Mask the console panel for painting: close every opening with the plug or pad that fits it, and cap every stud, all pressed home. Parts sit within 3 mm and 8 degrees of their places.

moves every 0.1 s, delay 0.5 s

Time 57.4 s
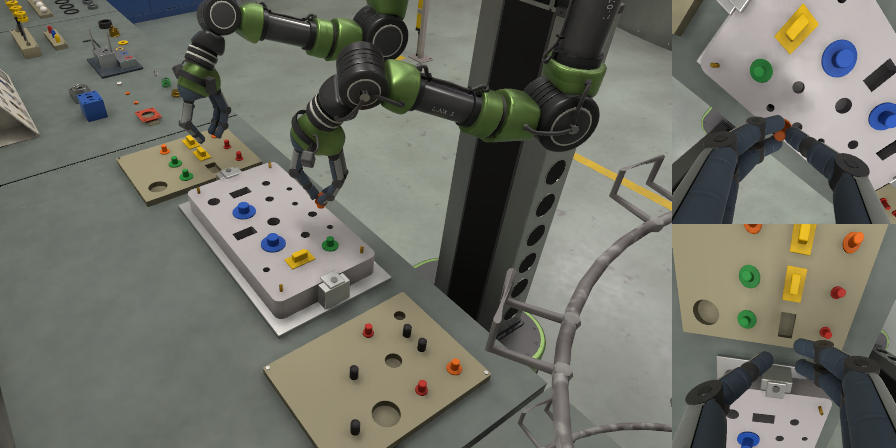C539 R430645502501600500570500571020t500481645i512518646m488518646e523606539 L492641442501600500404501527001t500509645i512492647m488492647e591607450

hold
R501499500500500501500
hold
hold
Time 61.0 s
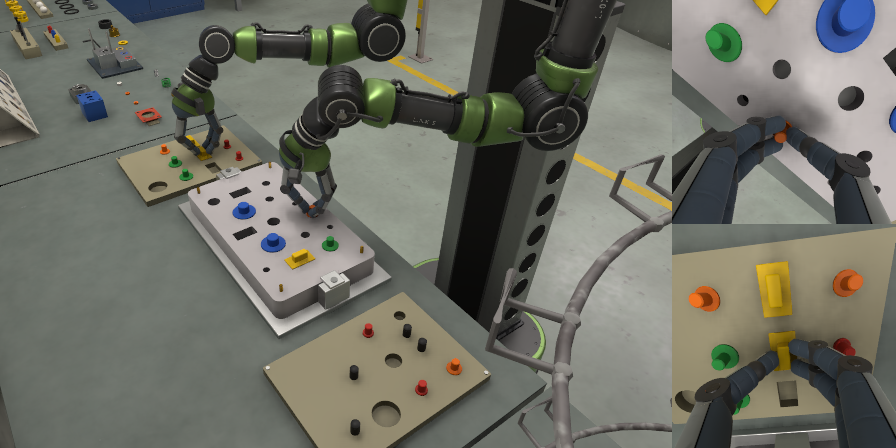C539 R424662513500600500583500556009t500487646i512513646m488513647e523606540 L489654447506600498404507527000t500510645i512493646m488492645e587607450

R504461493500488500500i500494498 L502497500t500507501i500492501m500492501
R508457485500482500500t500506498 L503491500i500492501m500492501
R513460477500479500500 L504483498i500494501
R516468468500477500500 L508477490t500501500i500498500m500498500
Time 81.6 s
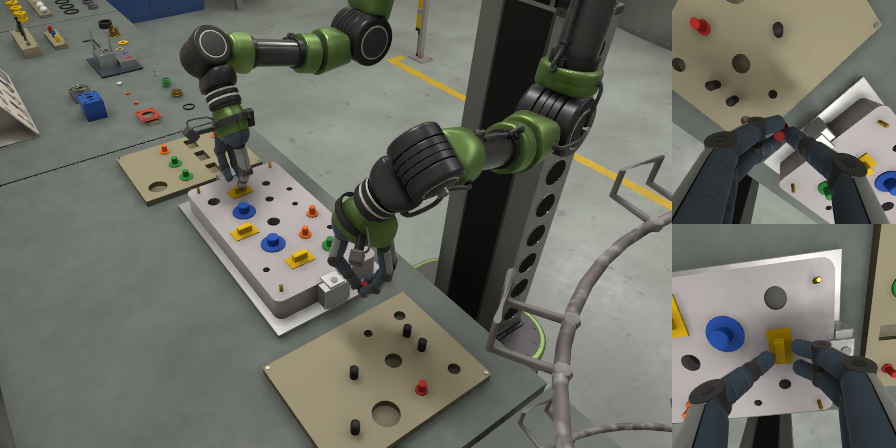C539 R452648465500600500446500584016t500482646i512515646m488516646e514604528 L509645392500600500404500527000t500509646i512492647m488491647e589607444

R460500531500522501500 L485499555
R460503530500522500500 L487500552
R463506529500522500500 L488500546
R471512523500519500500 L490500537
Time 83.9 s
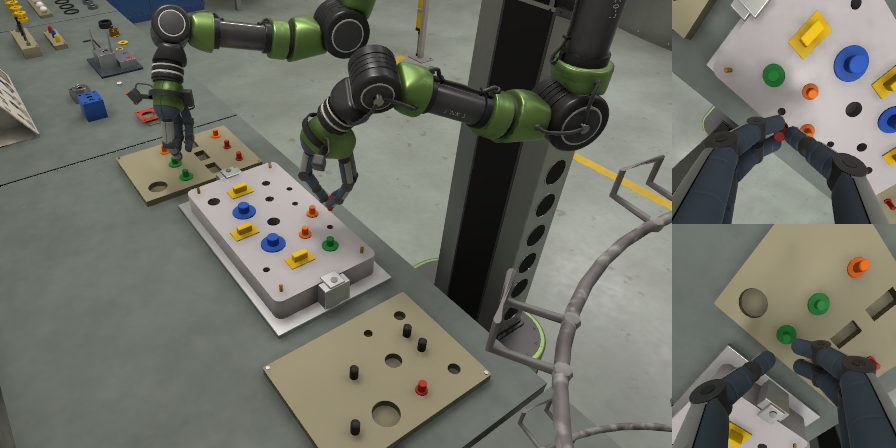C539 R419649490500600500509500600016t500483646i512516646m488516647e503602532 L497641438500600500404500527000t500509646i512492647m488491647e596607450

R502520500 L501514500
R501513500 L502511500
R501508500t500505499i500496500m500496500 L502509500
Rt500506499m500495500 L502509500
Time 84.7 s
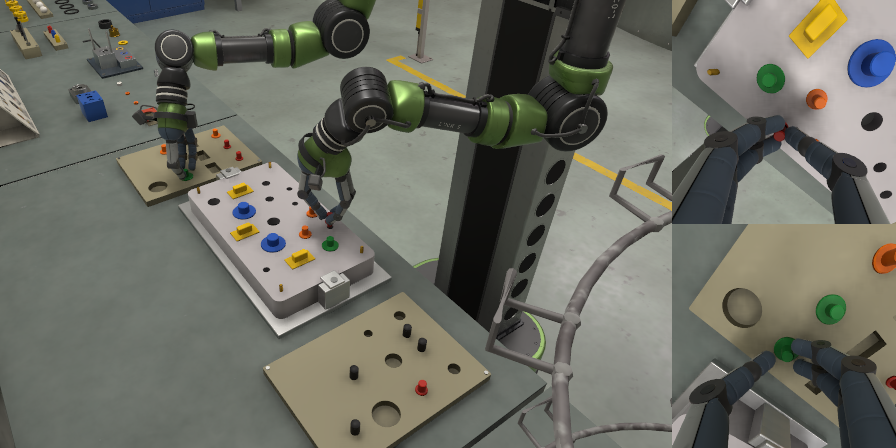C539 R419662490500600500509500600015t500484646i512515646m488516647e503602533 L497651437504600499404504527000t500509646i512492647m488491647e596607450

Rt500499500i500500499m500494500 L502514500
Rt500504498i500496498m500497498
Rt500506498i500497499m500499498
hold
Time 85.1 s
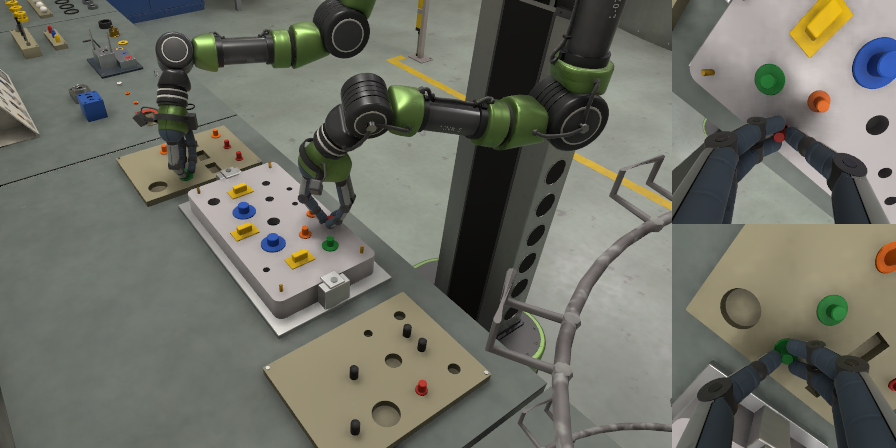C539 R419662490500600500509500600004t500489646i512511647m488510647e503601533 L497653437503600499404503527000t500509646i512493646m488491646e596607450

hold
Rt500504499
Ri500496499
R499500500
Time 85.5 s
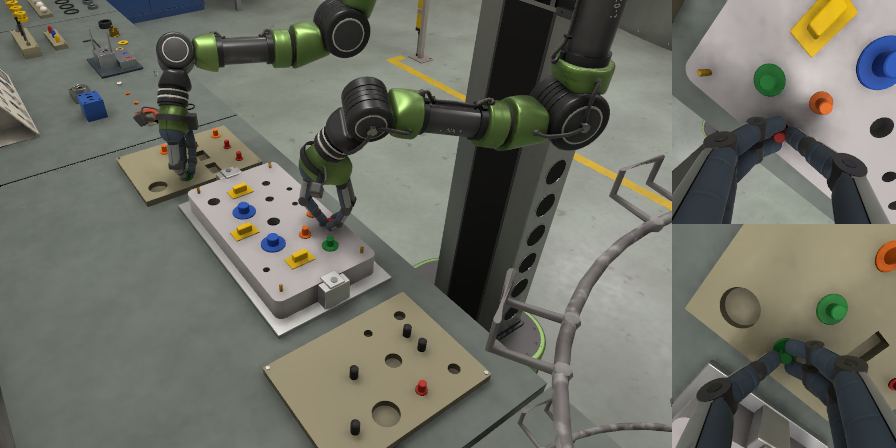C539 R419662490500600500509500600003t500489645i512510646m488508647e503601532 L497654437503600499404503527000t500509646i512493645m488492645e596607450

hold
hold
hold
R500495500 L502505500
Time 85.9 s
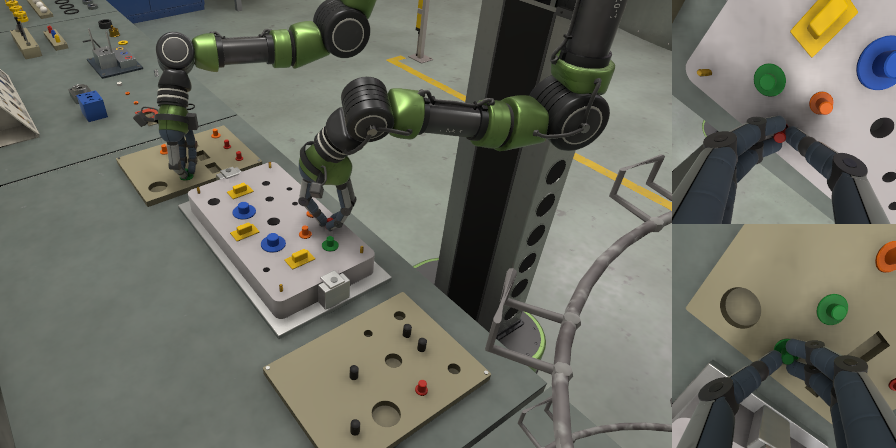C539 R419662490500600500509500600003t500490645i512511647m488509647e503601532 L497654437503600499404503527000t500509646i512493645m488492645e596607450

R500489500 L502500500t500499499i500499501m500500501
R501480499 L502499500t500504500i500495501m500496501
R503473498 L502497500t500507500i500492501m500493501
R507465495 L502491500t500507500i500492501m500493501
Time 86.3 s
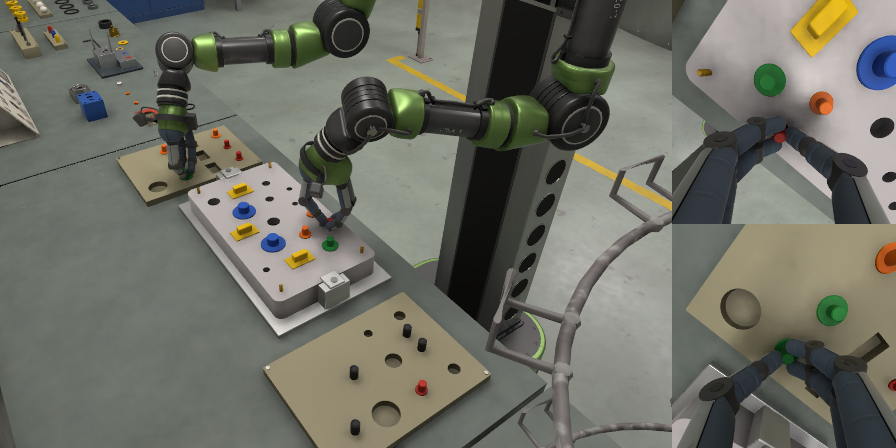C539 R419662490500600500509500600002t500490646i512511647m488509647e503601532 L497654437503600499404503527000t500509646i512493645m488492645e596607450

R512461491 L503484498i500493501m500494501
R520462483 L506477489i500497500m500498500
R527467476 L510475477m500499500
R533476470 L517480461
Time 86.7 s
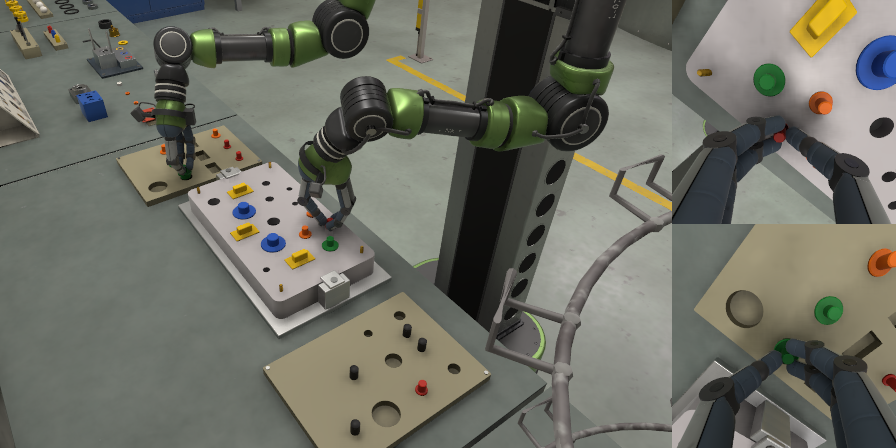C539 R419657490500600500509500600003t500490646i512511647m488509647e503602533 L497654437504600499404504527006t500512646i512490646m488489646e596607450

R536483467 L523488450500500501500
R538490466 L526495442
R539495465 L527499440
R539498466 L527500439500500500500
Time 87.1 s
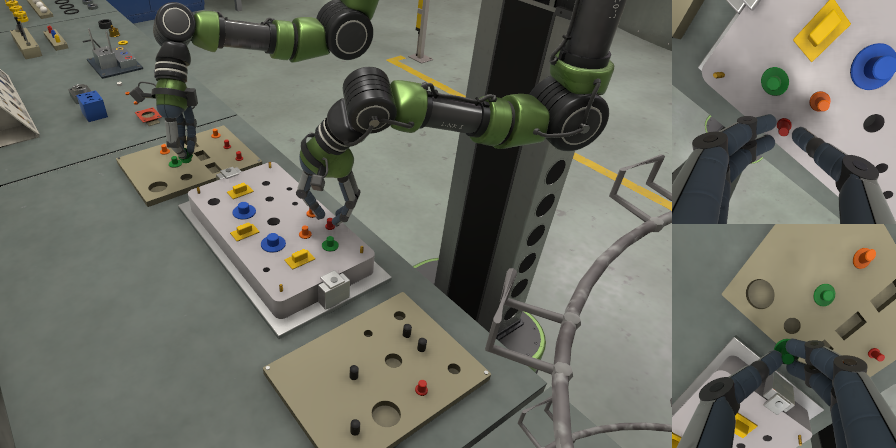C539 R424645485500600500509500600002t500490646i512511647m488509647e506602532 L498647434503600499404503527016t500517646i512484647m488484647e596607450

R539499465 L527500439500500500500
R538499465 L527499439
R539500465 L527499439500500501500
R538500466 L527499440
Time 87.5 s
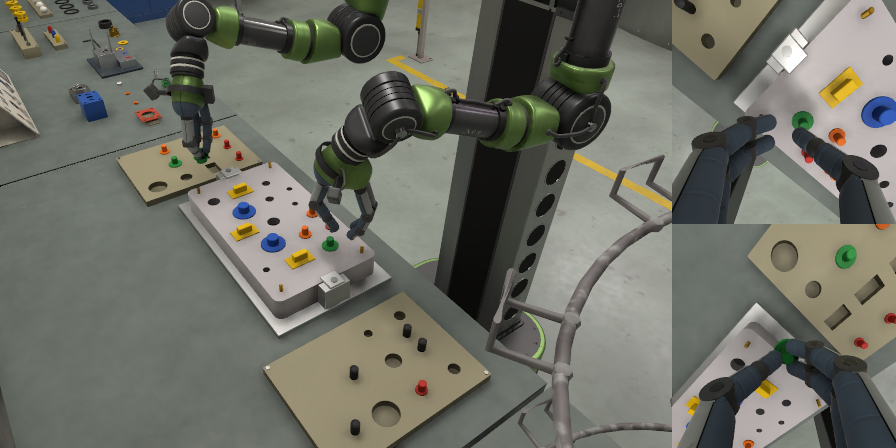C539 R435641475500600501509499600002t500490646i512511647m488509647e511604531 L505644419502600499404502527016t500517646i512484647m488484647e597607451

R539500466 L527500440
R538499466 L527500440
R537499466 L527500440
R534499469 L526502443
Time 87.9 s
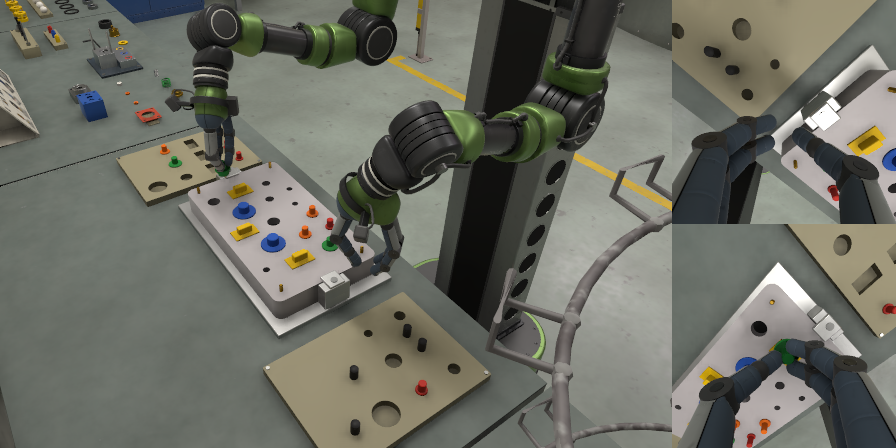C539 R449640461500600501509499600002t500490646i512511647m488509647e517605529 L514644395501600500404501527016t500517646i512484647m488484647e593607448

R530500473 L523506448499500501500
R524500479 L517511462
R519499485 L512515476
R511499492t500503499i500495498 L506512489
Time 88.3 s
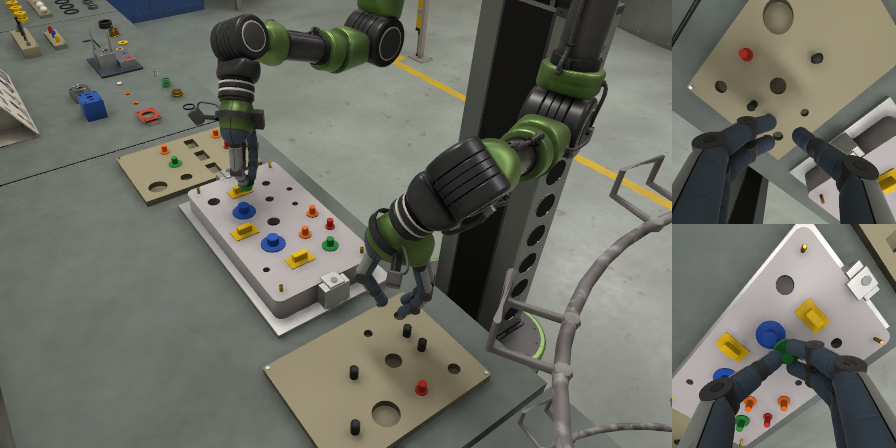C539 R461640449500600501509499600002t500490646i512511647m488509647e521605528 L523645375501600500404500527016t500517646i512484647m488484647e588606439

R506499497
hold
hold
hold
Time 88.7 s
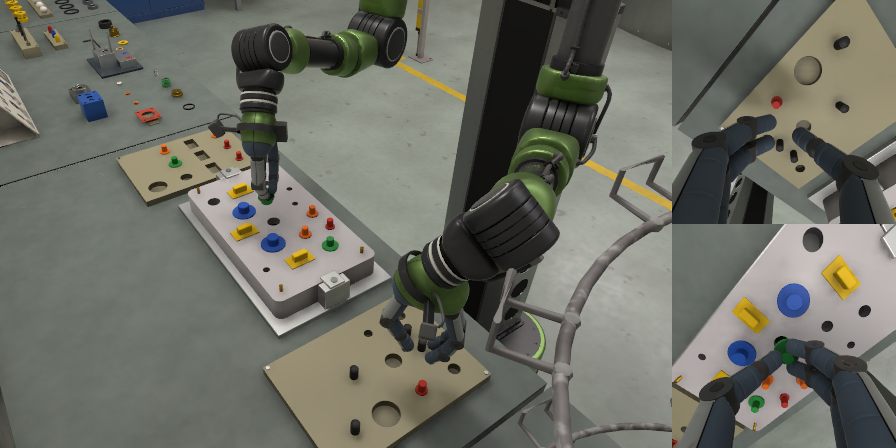C539 R470641441500600501509499600002t500490646i512511647m488509647e522605526 L529648360500600500404500527016t500517646i512484647m488484647e586605431

hold
hold
R500499502 L500499502
hold
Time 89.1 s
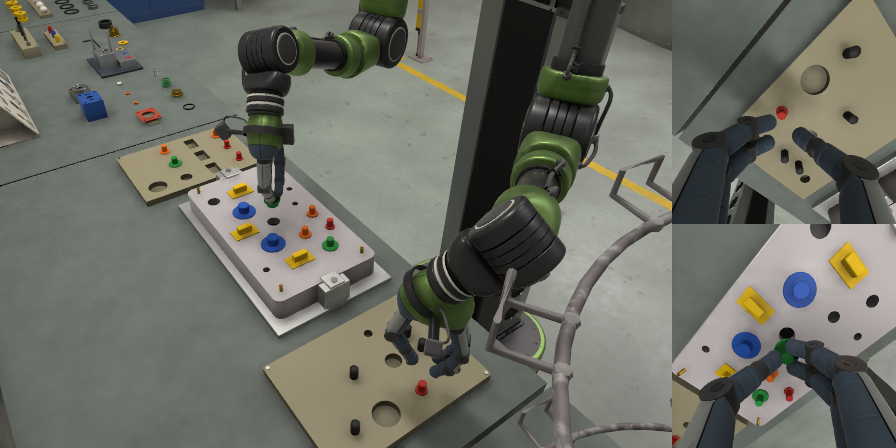C539 R472640440500600500509500600002t500490646i512510647m488509647e522605526 L530650358500600500404500527016t500517646i512484647m488484647e586604431

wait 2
R500506502 L500507501
R500512502501500500500 L500515501
R500518502 L500523501
R500519501501500500500 L500526501
R500518501501500500500 L500524501500500500500
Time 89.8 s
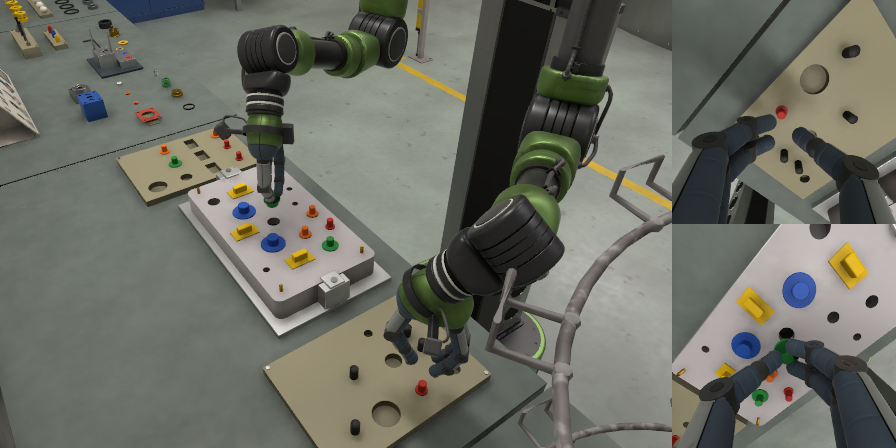C539 R472640440500600500509500600002t500490646i512510647m488509647e522605526 L530650359500600500404500527016t500517646i512484647m488484647e586605431

R501515501 L501520501
R501511501 L501513501
R501508501 L501508501t500496500i500504500m500505500
R500508501 L500504501t500495500i500505500
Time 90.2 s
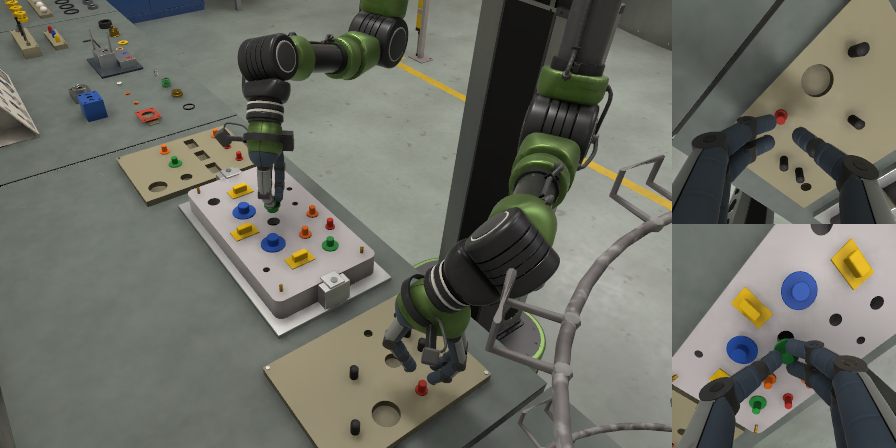C539 R471645440500600501509499600002t500490646i512510647m488509647e522605526 L530656359500600500404500527016t500517646i512484647m488484647e586605431

R500509502 Lt500495500i500505500m500506500
R500511502 Lt500495500i500505500m500506500
R501514503 Lt500495500i500505500m500506500
R501515503i500497499 Lt500495500i500505500m500506500
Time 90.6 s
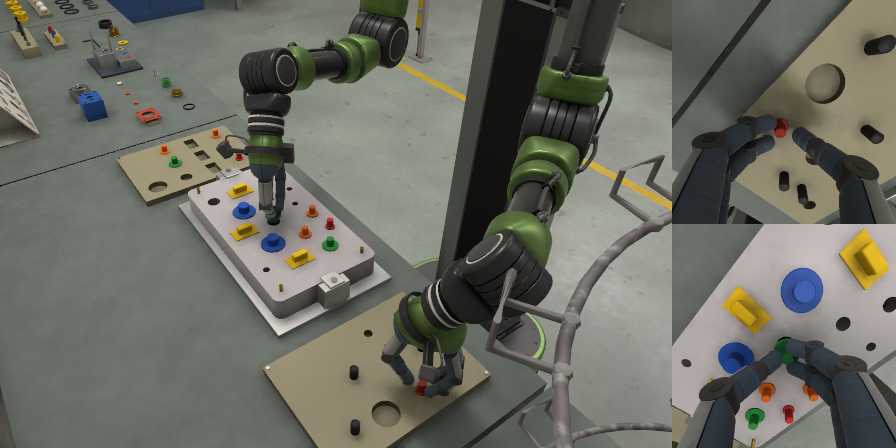C539 R472650440500600502509498600002t500490646i512510647m488509647e523605526 L530662358500600500404500527016t500517646i512484647m488484647e586605431

R501515503 Lt500498499i500502499m500502499
R501514503 Lt500497498i500503498m500502498
hold
hold
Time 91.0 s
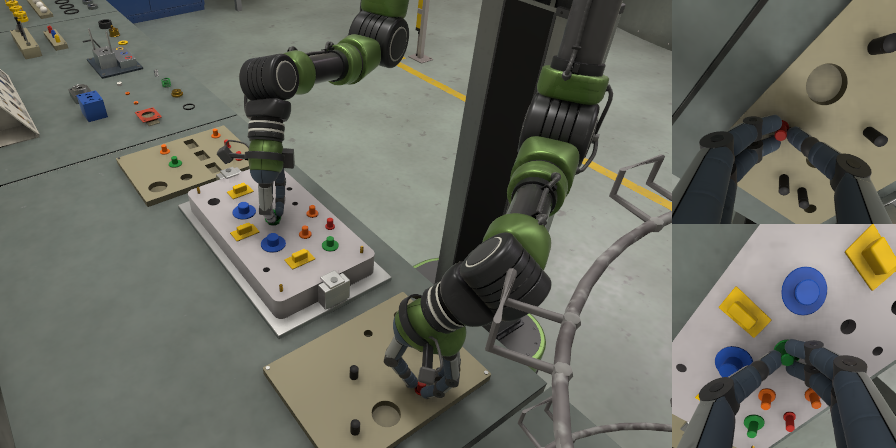C539 R471652440500600502509498600002t500490646i512509646m488508646e523605527 L530663358500600500404500527003t500511646i512490647m488491647e586605431

Li500502499
hold
hold
hold
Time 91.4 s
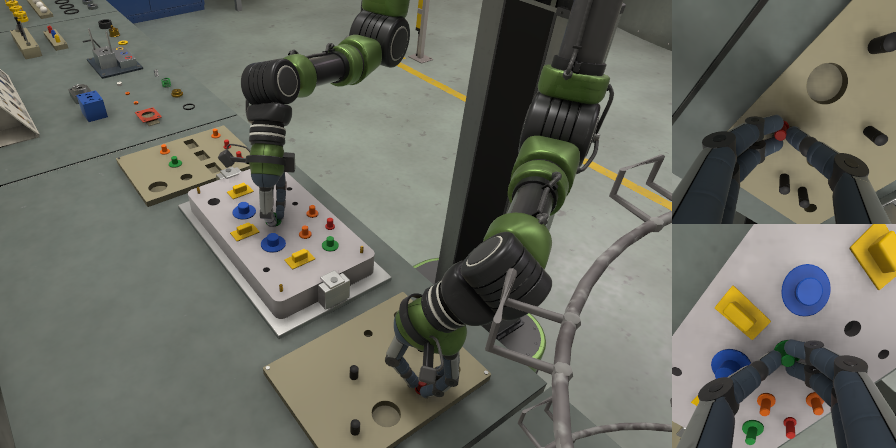C539 R471654440500600501509499600002t500490646i512509646m488508645e523605527 L530663359500600500404500527001t500510645i512491647m488492646e586604431

hold
L499500500
hold
hold
hold
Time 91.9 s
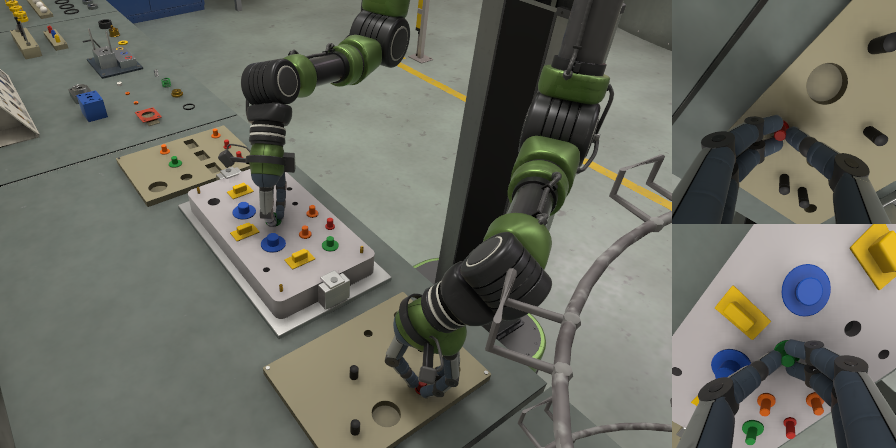C539 R471654440500600501509499600002t500490646i512509646m488508645e523605527 L530663359500600500404500527001t500510645i512490647m488492646e586604431

R501505503i500498500m500498500 L499494500
R501500502t500502499i500500501m500500501 L499487500
R501498502t500497500i500503501m500504501 L499478501
R501496502t500494500i500506501m500507501 L498470503
R501490502t500494500i500506501m500507501 L494463508
R499483503i500505500m500506500 L488459513
R491477510i500502500m500502500 L478462521
R481475520t500499500i500502500m500501500 L470468527
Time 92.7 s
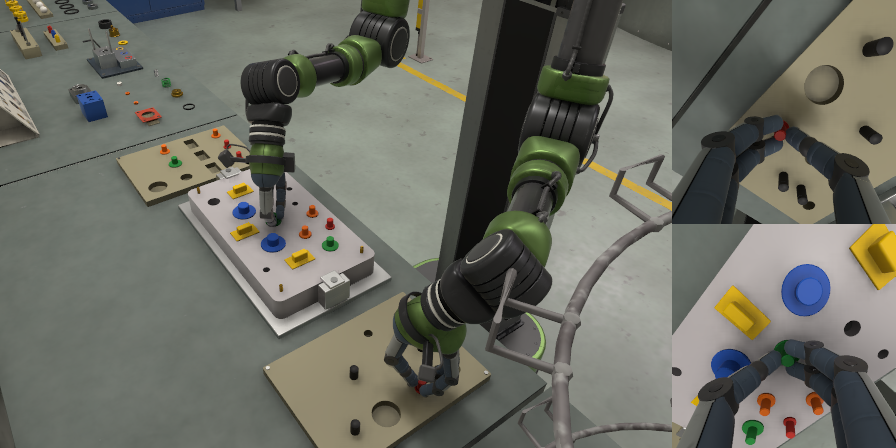C539 R471654440500600502509498600002t500489646i512509646m488508646e523605527 L529661358500600500404500527001t500510645i512490647m488492646e585605431

R469481532t500499500i500501500 L464478532
R460489541 L461485535
R455496547499500500500 L460492536
R453498549 L459496537
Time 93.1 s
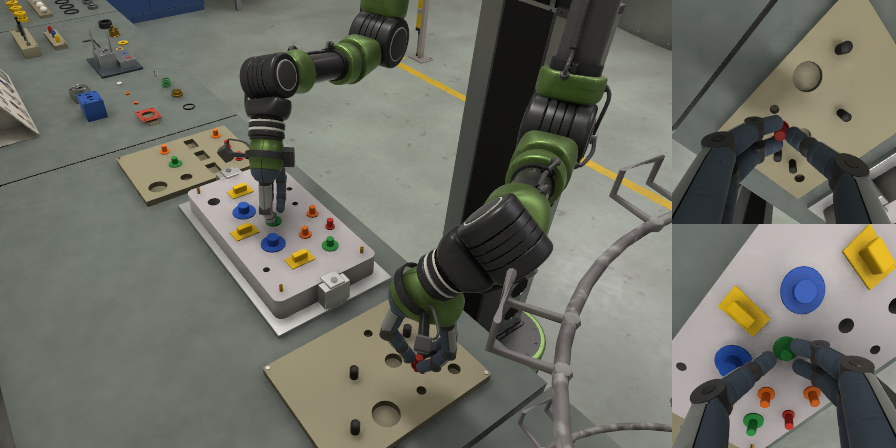C539 R471649441500600502509498600015t500483646i512516647m488516646e523605527 L526647361500600499404500527001t500510645i512490647m488492646e585605432

R453499550 L459498537
R453499549 L459499536
R453500549 L459499536i500503499m500501500
R453500548 L459500536
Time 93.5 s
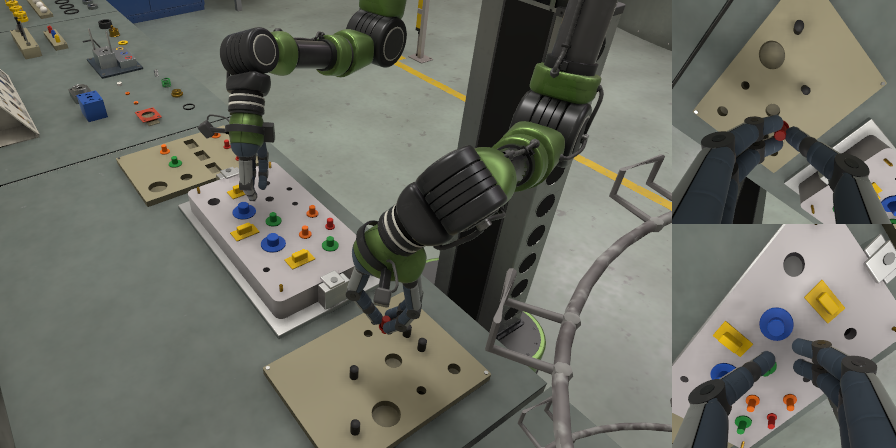C539 R459644453500600502509498600017t500482646i512517647m488516647e521605529 L513641372500600500404500527001t500510645i512490647m488493646e582605434

R453499548 L459500537
R453499548 L459500537
R453499549500500501500 L460499536
R453500548 L461499535
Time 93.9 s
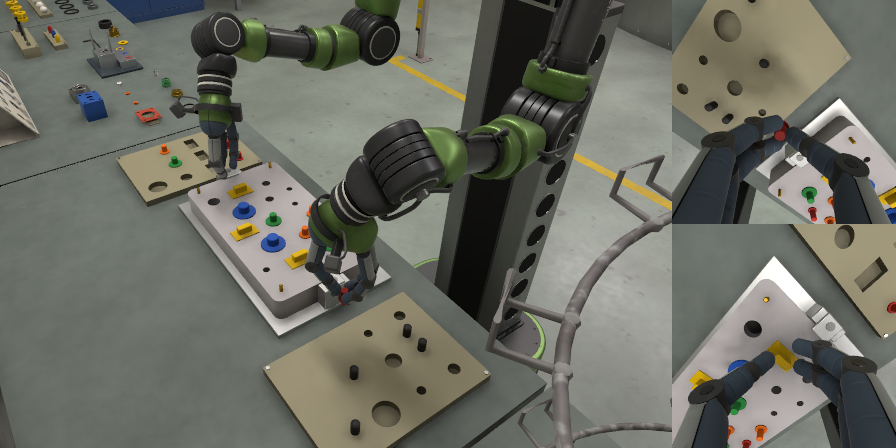C539 R443644469500600501509499600017t500482646i512517647m488516647e517605531 L499641385500600499404501527001t500510645i512490647m488492646e579605436

R456502546 L464499532
R460505541 L468499529
R470511532500500500500 L474499523
R481515521 L481499518
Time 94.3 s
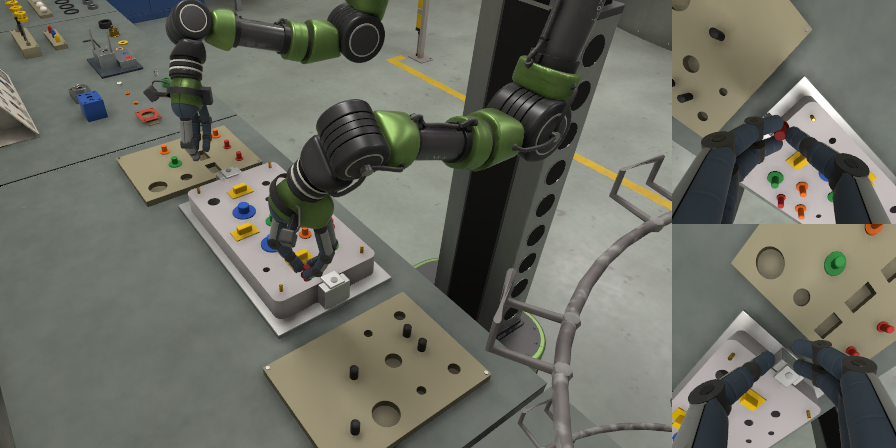C539 R429644484500600501509499600017t500482646i512517647m488516647e511604532 L487641395500600500404501527001t500510645i512490647m488492647e575604437

R491512511 L489499511
R497506504500500501500
hold
hold
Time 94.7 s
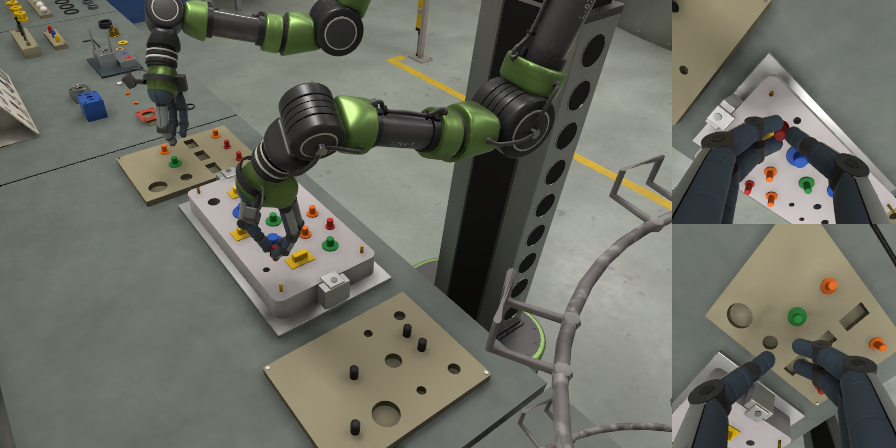C539 R414646499500600500509500600017t500482646i512517647m488516647e501601534 L474641406500600500404501527001t500510645i512490647m488492647e569602437

hold
hold
hold
hold
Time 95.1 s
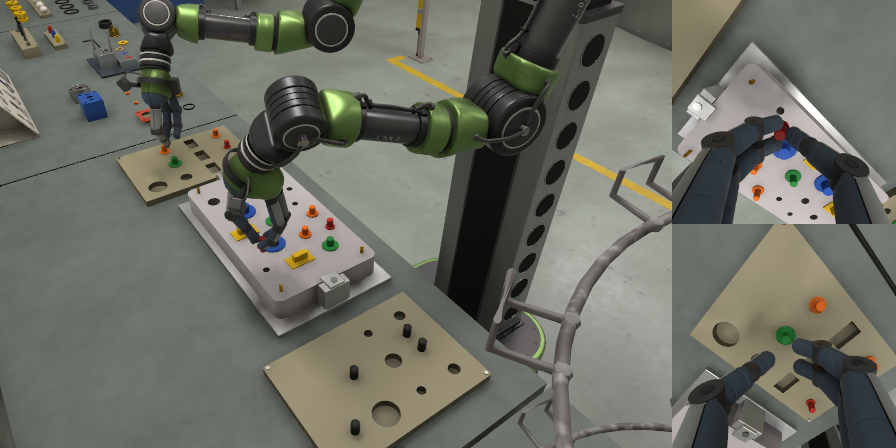C539 R410650503500600500509500600017t500482646i512517647m488516647e497599535 L470641410500600500404500527001t500510645i512490647m488492647e566601438

R502499499 L503500499
hold
hold
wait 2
R501507500 L501506500500500499500
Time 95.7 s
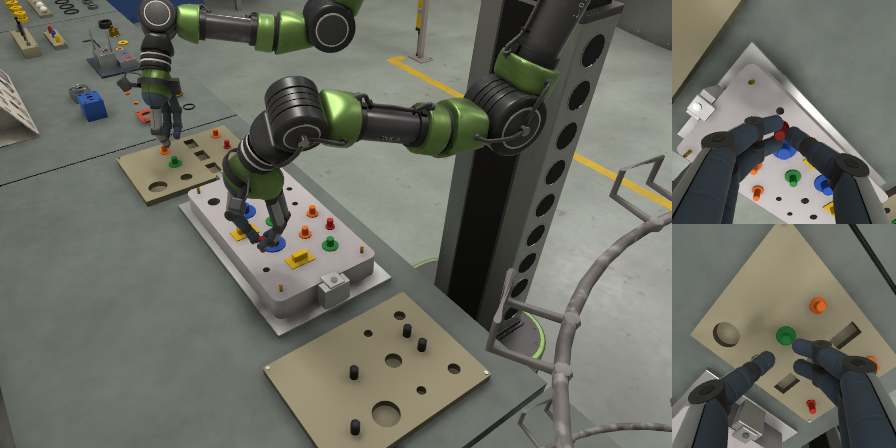C539 R410650503500600500509500600017t500482646i512517647m488516647e497599535 L470641410500600500404500527001t500510645i512490647m488492647e566601438

R501515500 L500514500500500498500
R501523500 L500520500499500497500
R501526500 L501521500
R501524500 L501518500
R501520501 L502514500
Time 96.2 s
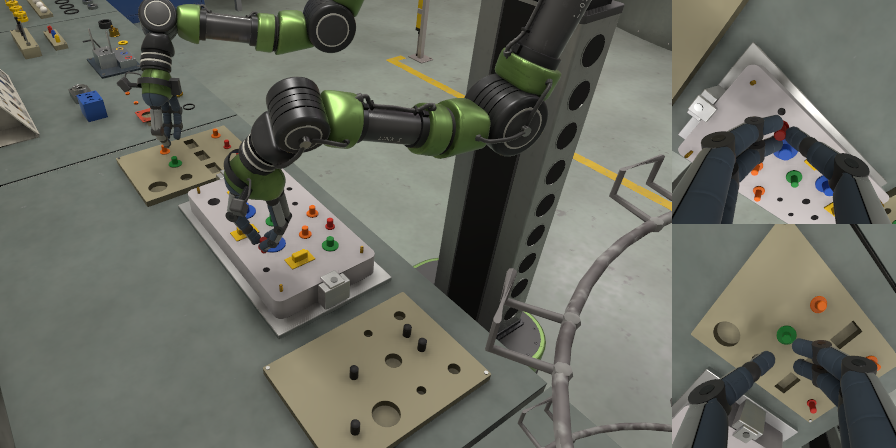C539 R410650502500600500509500600017t500482646i512517647m488516647e497599535 L471641410500600500404500527001t500510645i512490647m488492647e566602438

R501513501 L502511500500500500500
R501508500t500504500i500496500m500496500 L501508500
Rt500505500i500495500m500495500 L501508500
Rt500505500i500495500m500495500 L501509500
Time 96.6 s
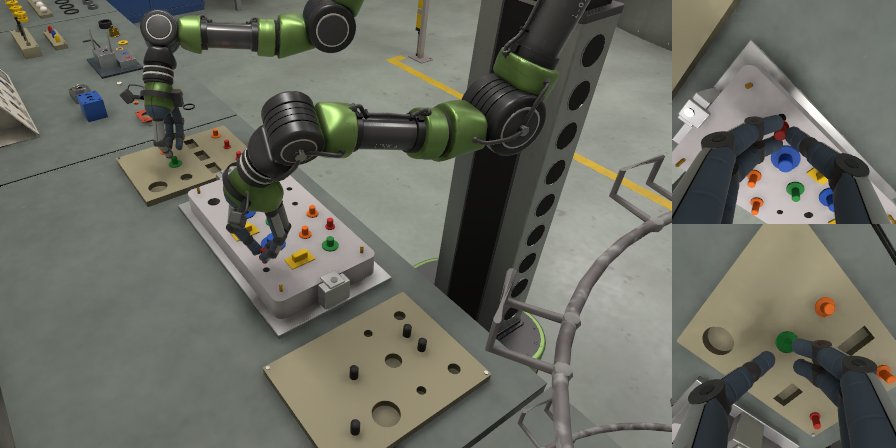C539 R410657502500600500509500600017t500482646i512517647m488516647e497599535 L470647410503600499404503527001t500510645i512490647m488492647e565601438

R501500500t500505500i500495500m500495500 L502510500
Rt500505500i500495500m500495500 L502512500m500502499
Rt500505500i500495500m500495500 L502513499
Rt500500499i500500499m500494500 L502514499
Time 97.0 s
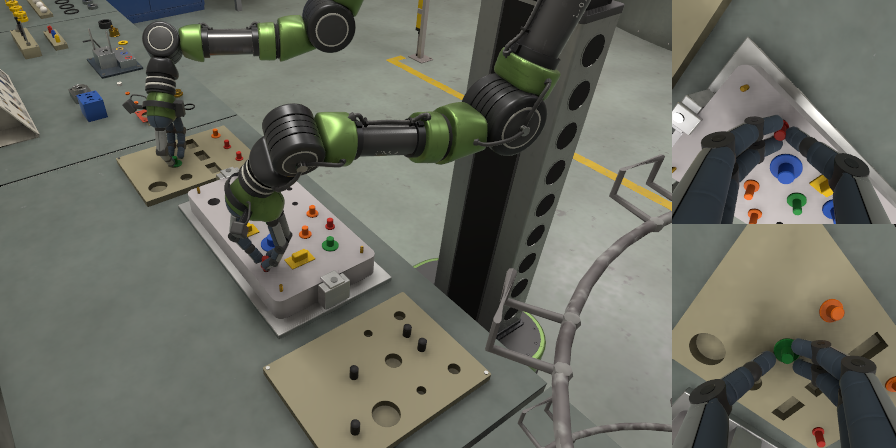C539 R410662503500600500509500600012t500485646i512514647m488514647e497599535 L470651410503600499404503527001t500509645i512490647m488492647e566601438

Rt500504498i500497498m500498499
Rt500505498i500496498m500498498 L501509500
hold
hold
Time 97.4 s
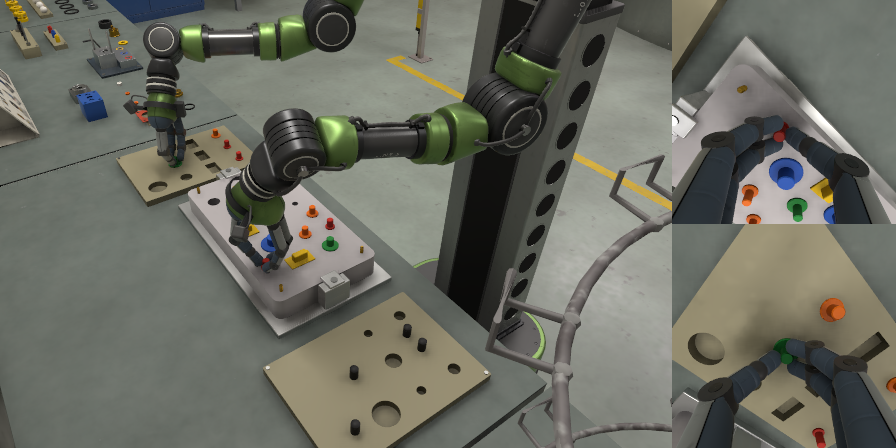C539 R410662503500600500509500600003t500489646i512510647m488509647e497599535 L471653410503600499404503527000t500509645i512491646m488493646e566601438

L502509500
hold
hold
R500500499
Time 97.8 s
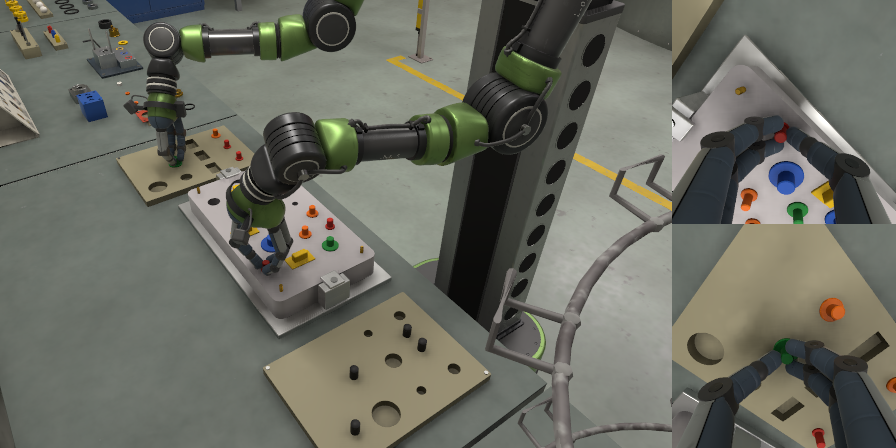C539 R410662503500600500509500600003t500490646i512510647m488509647e497599535 L471654410503600499404503527001t500510645i512491646m488493645e566601438

hold
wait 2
R500495500 L502504500i500502500
R500489500 L502500500t500499500i500501500
R501479499 L502499500t500501500i500499500m500499500
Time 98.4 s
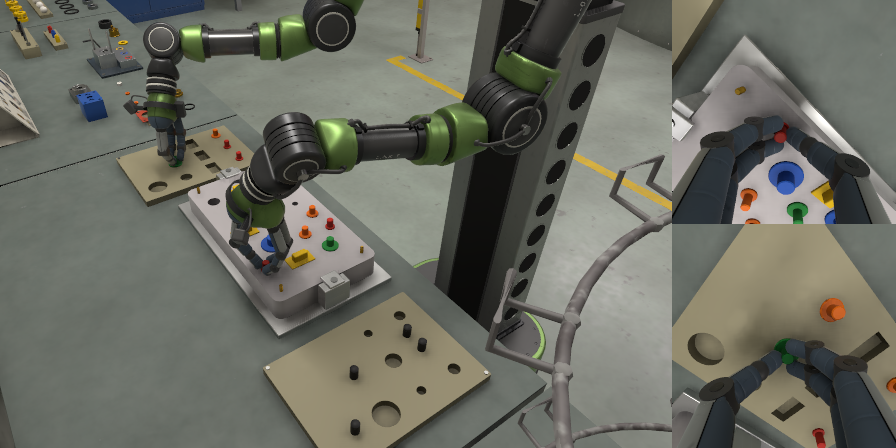C539 R410662503500600500509500600002t500490646i512510647m488509647e497599535 L471654409503600499404503527001t500510645i512491646m488493645e566601438

R502471498 L502497500t500502500i500498500m500498500
R506463493 L502491500t500504500i500496500m500496500
R511459487 L503483499500499500500t500504500i500495500m500495500
R517462477 L512476495500496500500i500497500
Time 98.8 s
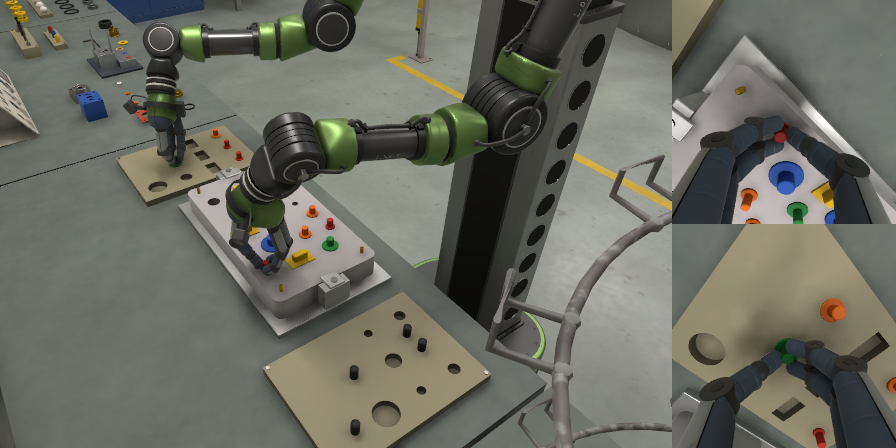C539 R410661503500600500509500600002t500490646i512511647m488509647e497599535 L471654410503600499404503527001t500510645i512491646m488493645e566601438

R522468470 L523474489500493500500t500504500i500497500m500496500
R526477463 L539481482500489501500m500496501
R529484459 L551488477500485501500i500498500m500496501
R530490457 L558495474500483501500i500498501m500497501
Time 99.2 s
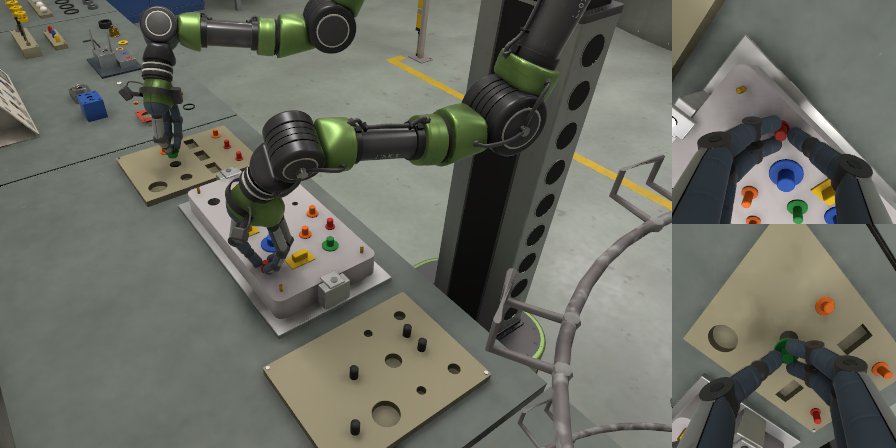C539 R411650501500600500509500600002t500490646i512511647m488509647e498600535 L471652410503600499404504527008t500514645i512487646m488490645e566602438

R531495456 L561498473500482501500t500501500m500498501
R531498456 L561500473500482500500
R530499456 L561500473500482500500
R530500457 L561500473500483500500m500499500
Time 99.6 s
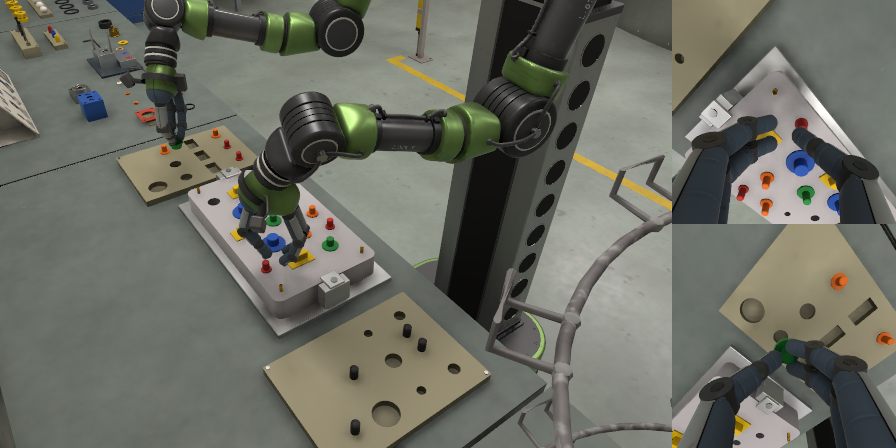C539 R419642489500600500509500600002t500490646i512511647m488509647e502601532 L481645404502600499401502516015t500517645i512485646m488486646e574604440

R529500458 L560500474500483501500
R527500461 L557502475499483501500
R524499466 L552505477499484500500
R519499473 L540511483499487500500
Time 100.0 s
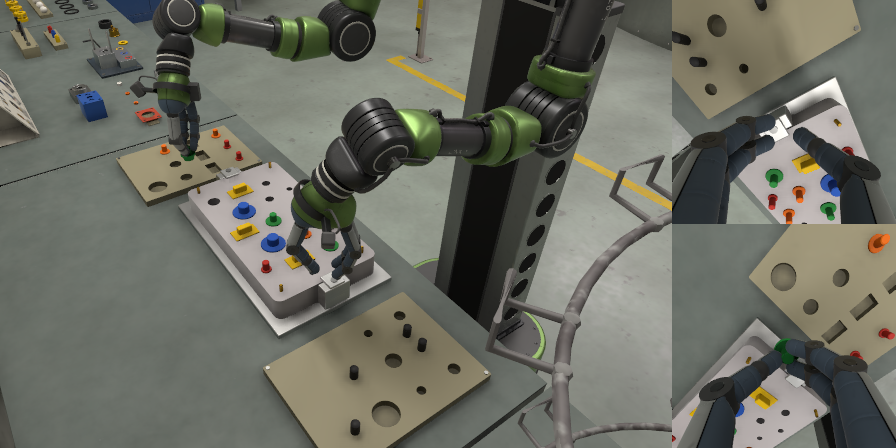C539 R429640474500600500509500600002t500490646i512511647m488509647e507602529 L501644395501600500400501494018t500518645i512483647m488484647e587607445

R515499480 L527514488500491500500
R509500488 L514512495500495500500
hold
L502502501499499499500
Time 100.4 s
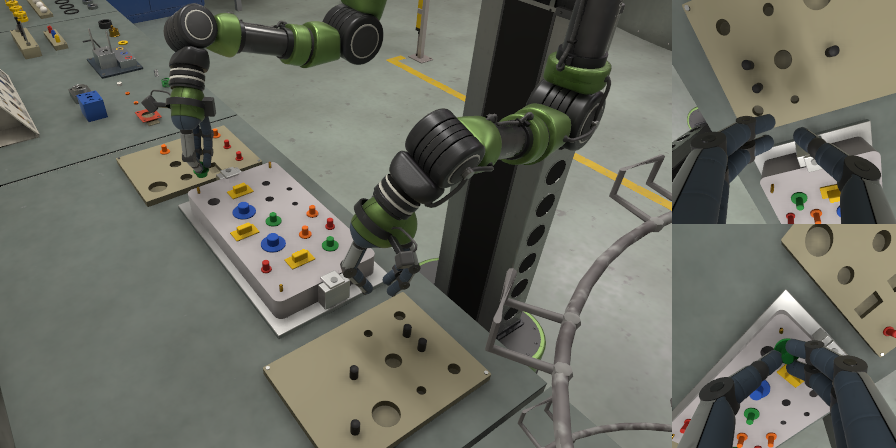C539 R437640462500600500509500600002t500490646i512511647m488509647e509602526 L518645387500600500403500477018t500518645i512483647m488483647e595607450

L501500501
hold
hold
hold
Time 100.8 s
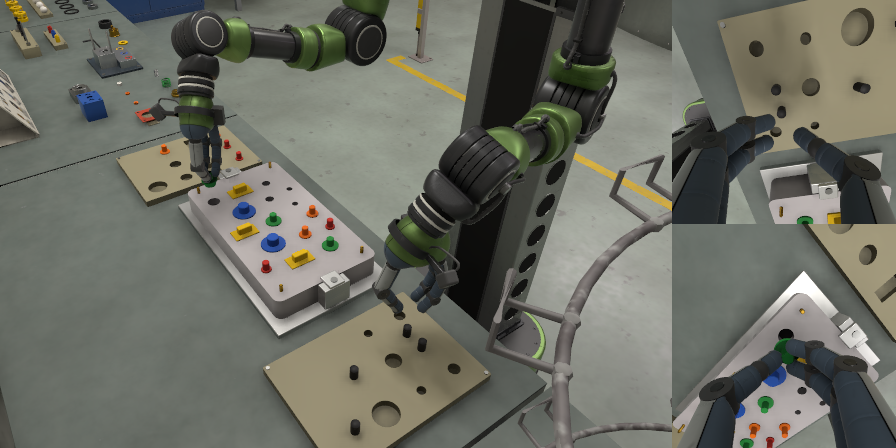C539 R441640455500600500509500600002t500490646i512511647m488509647e510602524 L527649383499600501406500467018t500518645i512483647m488483647e599607454

hold
R501499501 L500500501
R501499502
L500499501
L500499501
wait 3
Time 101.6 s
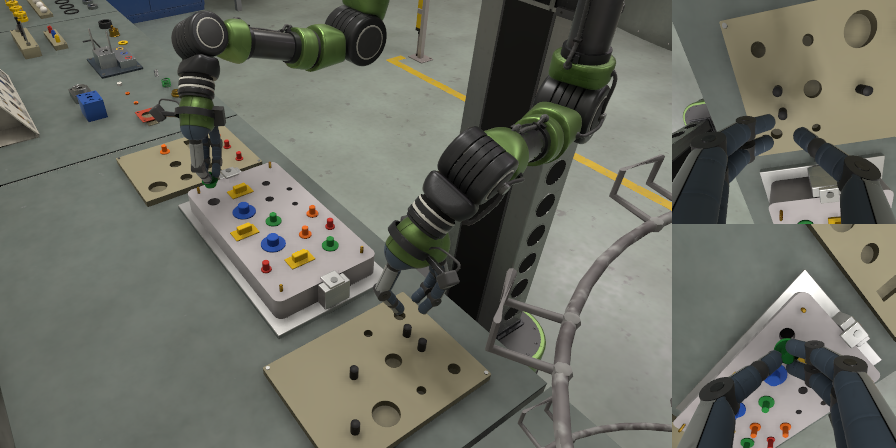C539 R441640455500600500509500600002t500490646i512511647m488509647e510602524 L527649383500600500406500467018t500518645i512483647m488483647e599607454

R501505500 L501507500
R501511500501500500500 L501516500
R501518500502500500500 L501524500
R500519500 L500526500
R500518500 L500524500
R500514500 L501520501
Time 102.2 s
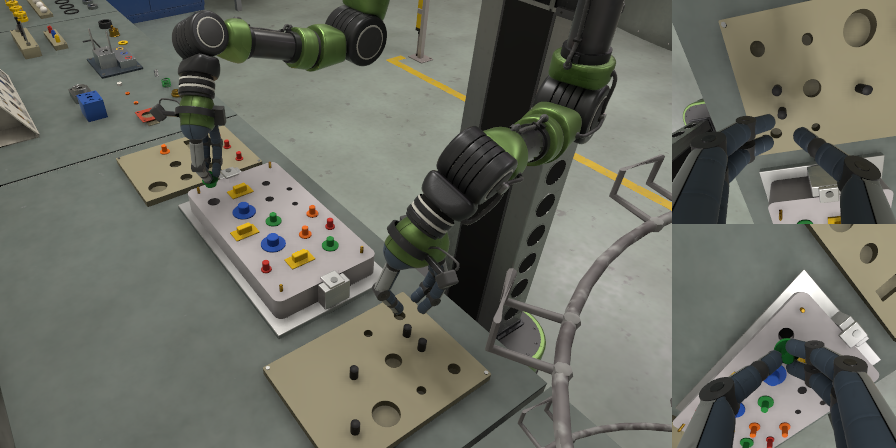C539 R441641455500600500509500600002t500490646i512511647m488509647e510602524 L527649383500600500406500467018t500518645i512483647m488483647e599607454

R501511501 L501514501
R501509501 L501508501t500496500i500505500m500504500
R501508501 Lt500495500i500506500m500505500
R500509501 L500501501t500495500i500506500m500505500
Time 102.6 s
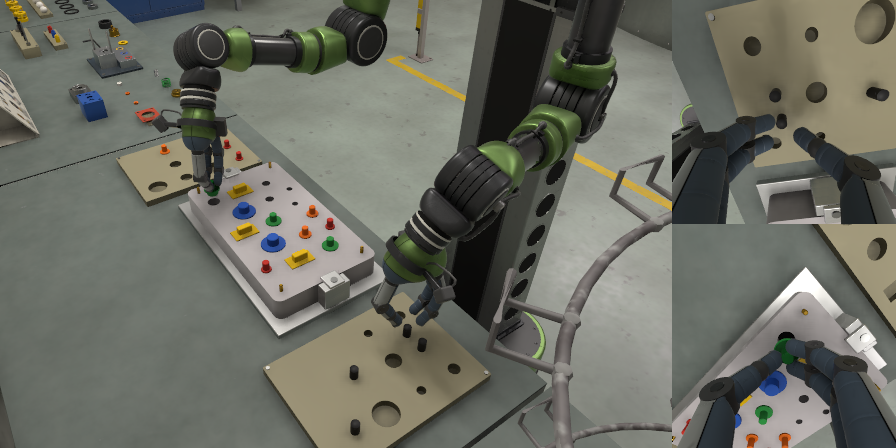C539 R441647455500600502509498600002t500490646i512511647m488509647e511602524 L527658383500600500406500467018t500518645i512483647m488483647e599607455

R500511502 Lt500495500i500506500m500505500
R501514502 L500500500t500495500i500506500m500505500
R501514502 Lt500495500i500506500m500505500
R501515502 Lt500499499i500502499m500501499
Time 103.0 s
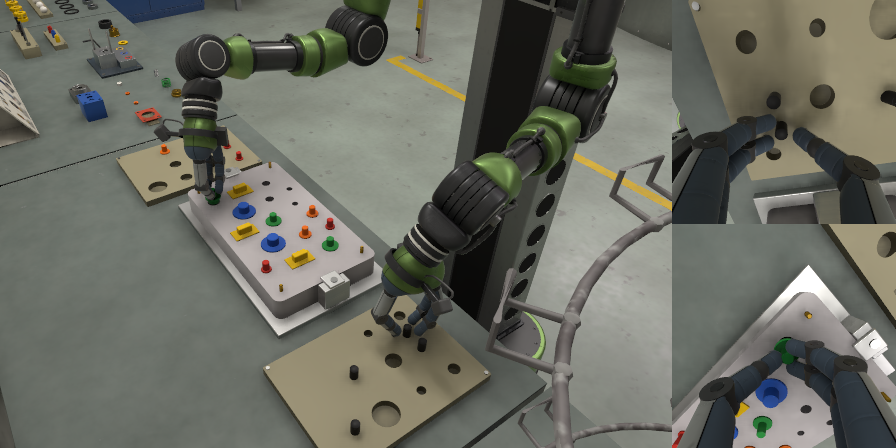C539 R441651455500600502509498600002t500490646i512511647m488509647e511603524 L527662383500600500406500467013t500515645i512486647m488485647e599607455

R501514502 Lt500497498i500503498m500503498
hold
Lt500495499i500503499
Lt500496499
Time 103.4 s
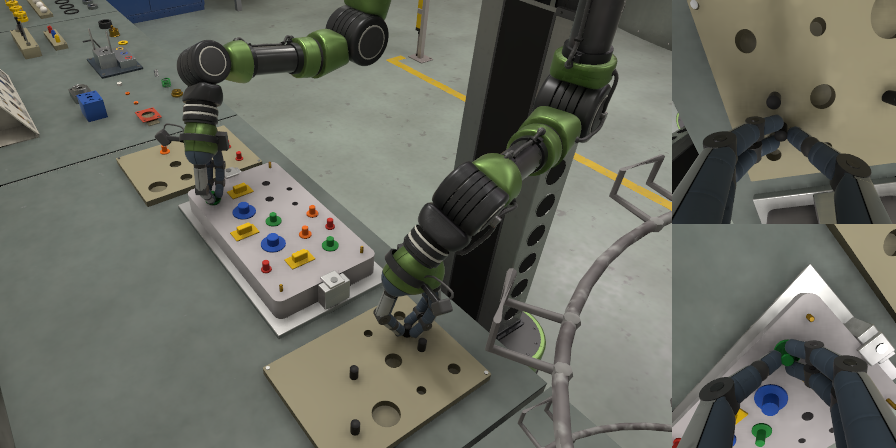C539 R441653455499600502509498600002t500490646i512510646m488508646e511603524 L527662383500600500406500467003t500511646i512491648m488490647e599607455

hold
hold
hold
hold
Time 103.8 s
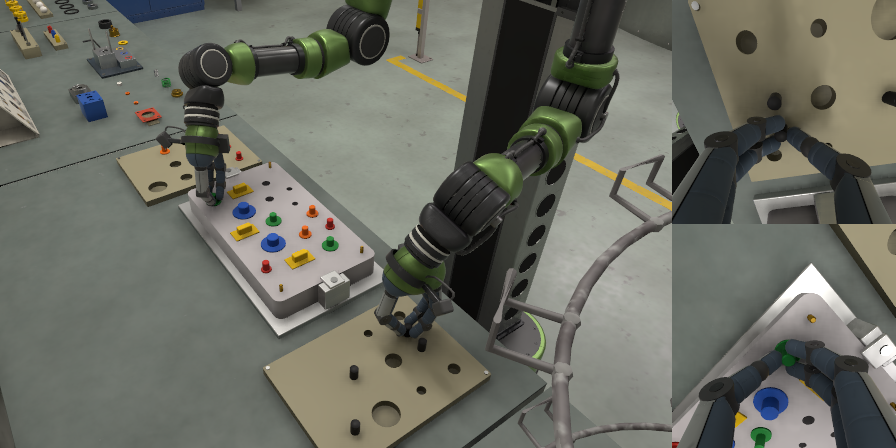C539 R441654455499600501509499600002t500490645i512510646m488508646e511603524 L527662383500600500406500467003t500511645i512492647m488490646e599607455

hold
L498500500
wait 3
R501505502 L500493501
R501500501t500501499i500498500m500500501 L499484501
R501498501t500497500i500502501m500504501 L498470502500502500500
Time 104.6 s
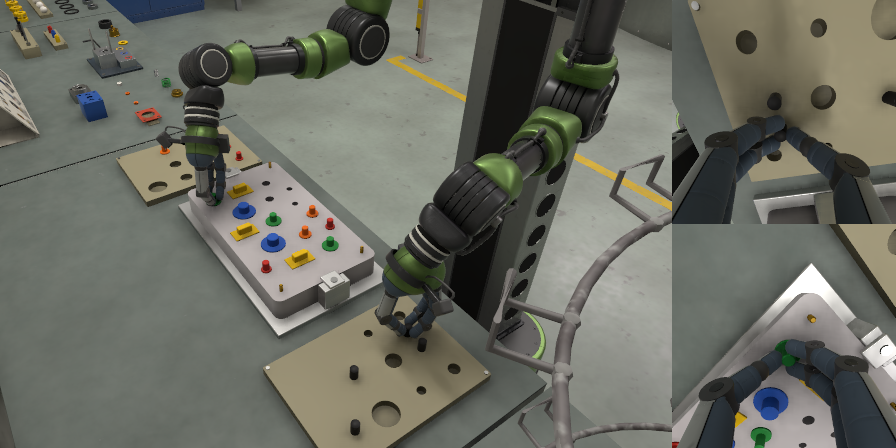C539 R441654455499600501509499600002t500490645i512510646m488508646e511603524 L527662383500600500406500467002t500510645i512492647m488490646e599607455

R501497501t500494500i500505501m500507501 L494459505500504500500
R501492501t500493500i500506500m500507500 L486452513500506500500
R501487501t500496500i500505500m500506500 L477453522500507500500
R500481505t500498500i500502500m500503500 L466462531500508500500
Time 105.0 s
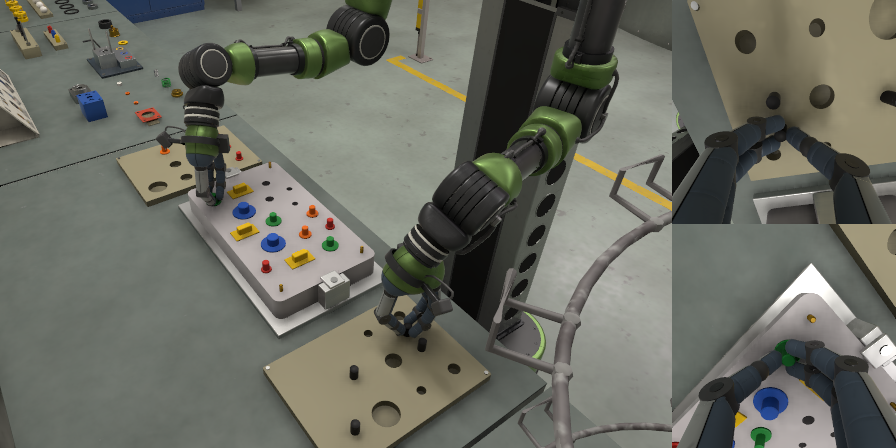C539 R441654455499600502509499600002t500490645i512510646m488508646e511603524 L527660383500600500406500467002t500510645i512492647m488490646e599607455

R498478511i500501500m500501500 L457472537501509500500
R496479524500501500500 L452484541501509500500
R494485535 L450492543501509500500
R493491545500502500500 L449497544500509500500
